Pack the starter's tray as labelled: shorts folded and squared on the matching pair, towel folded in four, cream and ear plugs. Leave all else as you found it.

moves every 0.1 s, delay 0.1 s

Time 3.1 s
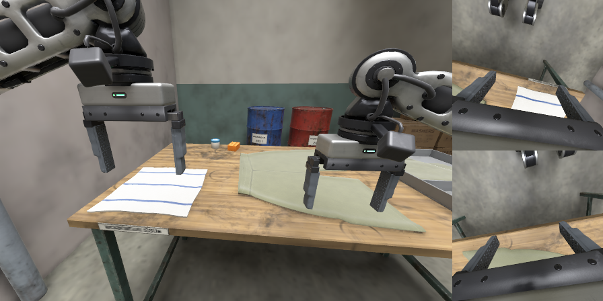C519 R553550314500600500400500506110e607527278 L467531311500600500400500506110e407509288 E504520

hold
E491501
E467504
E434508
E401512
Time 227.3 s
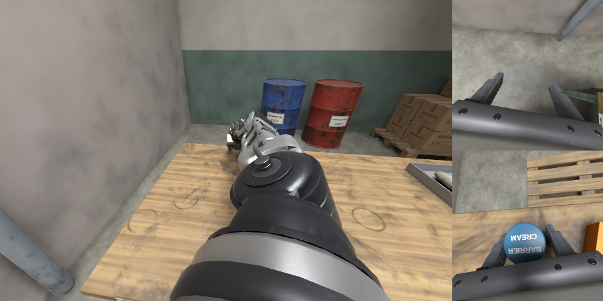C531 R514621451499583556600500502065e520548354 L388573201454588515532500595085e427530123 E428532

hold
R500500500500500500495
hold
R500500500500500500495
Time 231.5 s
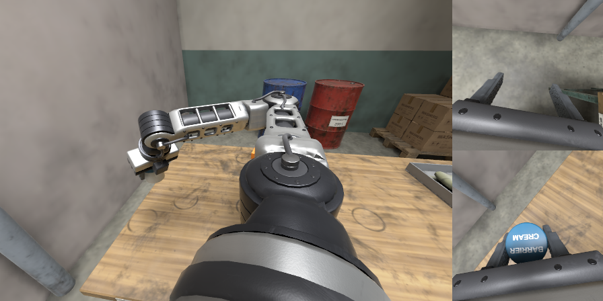C531 R442581347461583540572500570055e530535354 L388573201454588515532500595085e428530123 E428532

R481499475500494500500e473498505
R482499476500494500500
R484500478500494501500
R487501481500495500500
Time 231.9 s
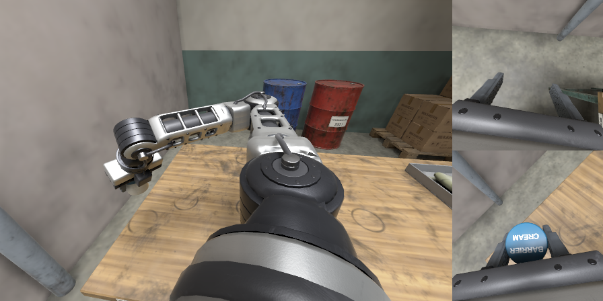C531 R435581337457583537565500576055e519536355 L388574201455588515532500595085e428530123 E428532

R488500485500496500500e482497500 Le500500501
R493499491
R498499497
hold
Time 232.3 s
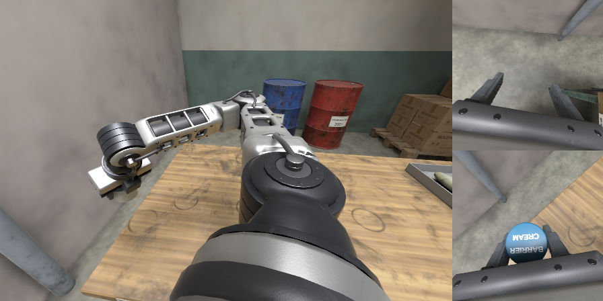C531 R431581332456583535562500578055e514535355 L388573201454588515532500595085e428530123 E428532

hold
hold
B500500498
B500500494
B500500489
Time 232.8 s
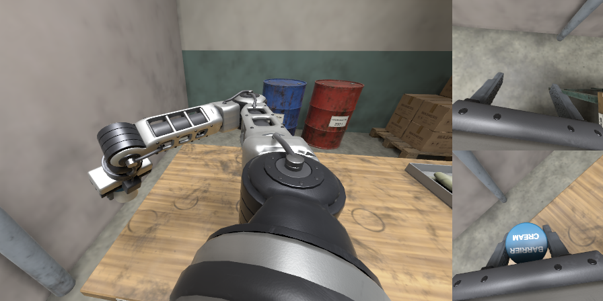C531 R431581333456583535562500578055e515535355 L388573201454588515532500595085e427530123 E428532

B500500485
B500500481
B500500476
L500500501 B500500472
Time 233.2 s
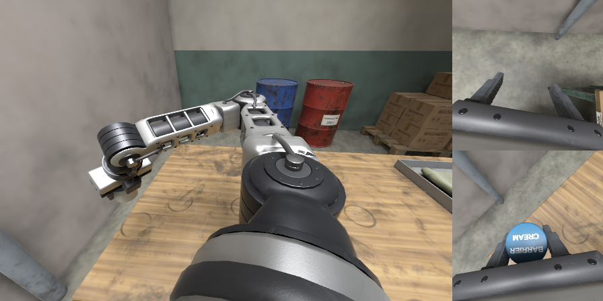C531 R431581333456583535562500578055e516535355 L388573201454588515532500595085e426530124 E428532

B500500468
B500500464
B500500459
B500500456
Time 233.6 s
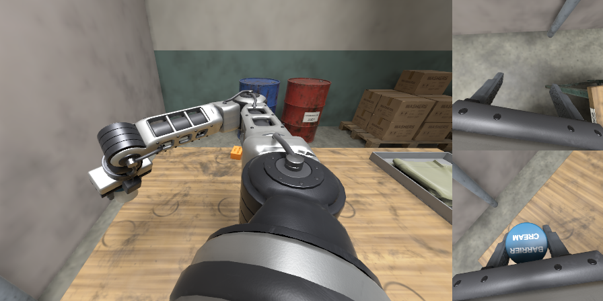C531 R431581333456583535562500578055e517535355 L388573202454588515532500595085e426530124 E428532

R501499501 B500500452
B500500448
B500500445
R500500500 B500500442
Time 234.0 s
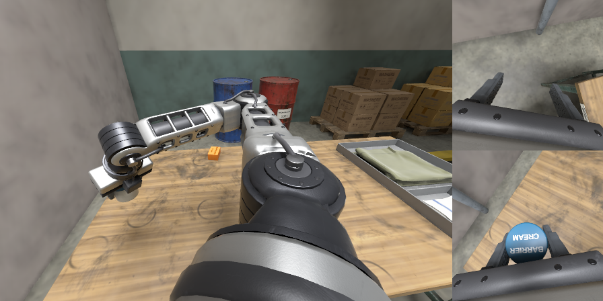C531 R432581333456583535562500578055e518535355 L388573202454588515532500595085e425530125 E428532

B500500439
L500500501 B500500435
B500500432
B500500430
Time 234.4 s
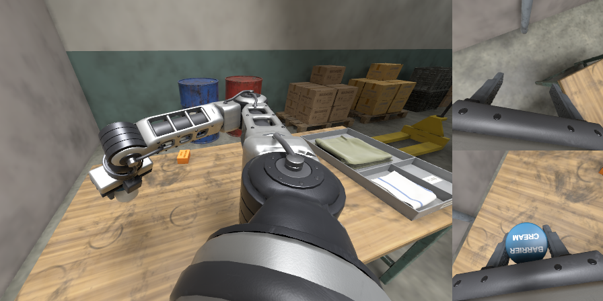C531 R432581333456583535562500578055e518535355 L388573202454588515532500595085e424530125 E428532

B500500427
B500500425
B500500423
B500500421
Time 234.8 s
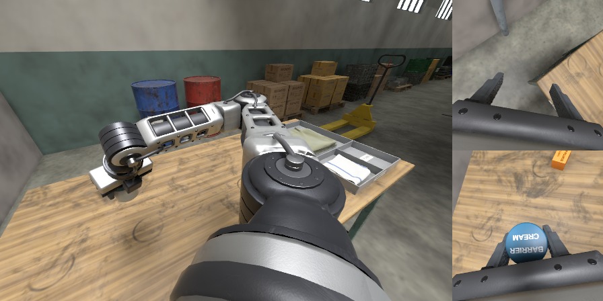C531 R432581333456583535562500578055e519535355 L388573202455588515532500595085e424530126 E428532

B500500419
B500500418
R501500500 B500500416
B500500415
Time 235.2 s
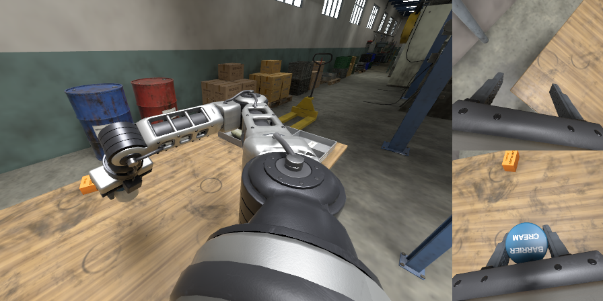C531 R432581333456583535562500578055e519535355 L388573202455588515532500595085e424530126 E428532

B500500415
B500500414
B500500413
B500500413
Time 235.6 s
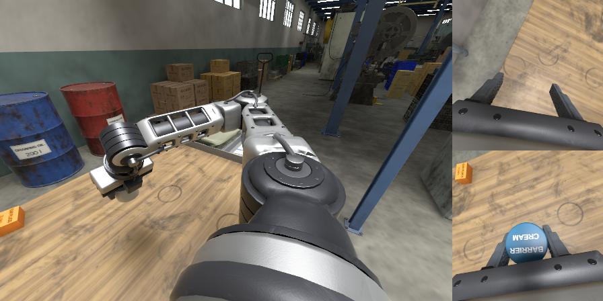C531 R432581333456583535562500578055e520535355 L388573202455588515532500595085e424530126 E428532

B500500414
B500500414
B500500414
B500500415
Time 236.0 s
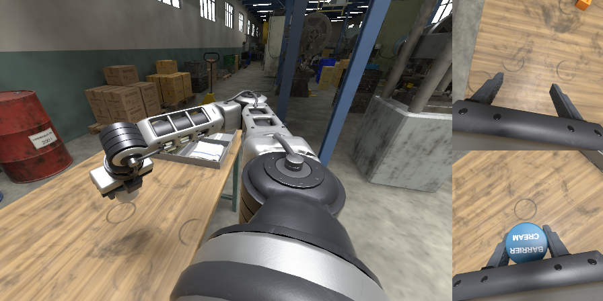C531 R432581333456583535562500578055e520535355 L388573202455588515532500595085e424530126 E428532

B500500416
B500500417
B500500419
B500500420
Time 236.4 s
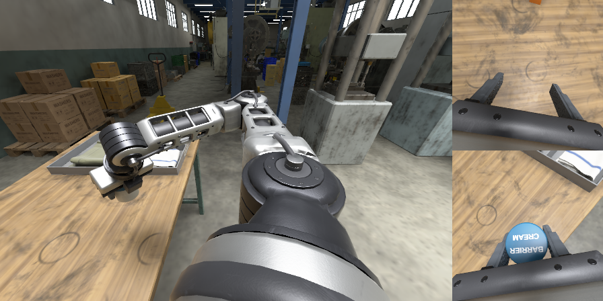C531 R432581333456583535562500578055e519535355 L388573202455588515532500595085e424530126 E428532

B500500422
B500500424
B500500426
B500500429
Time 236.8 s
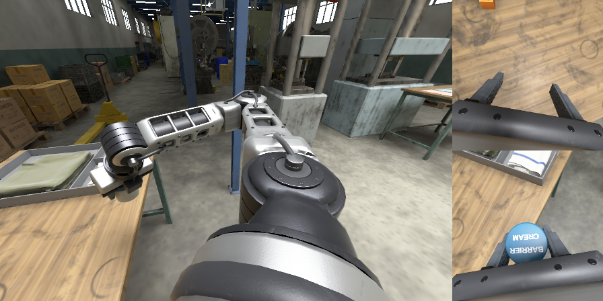C531 R432581333456583535562500578055e519535355 L388573202455588515532500595085e424530125 E428532

B500500432
B500500434
B500500437
B500500440
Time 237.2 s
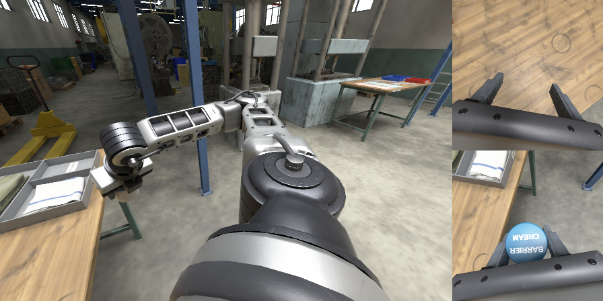C531 R432581333456583535562500578055e518535355 L388573202455588515532500595085e425530125 E428532

R499499500 B500500444
B500500447
B500500451
R500500499 B500500454
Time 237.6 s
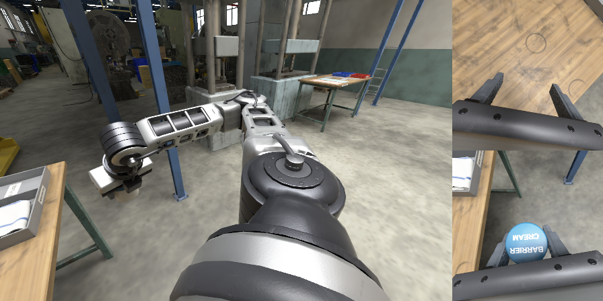C531 R432581333456583535562500578055e517535355 L388573202454588515532500595085e425530125 E428532

L500500499 B500500458
B500500462
B500500466
B500500471
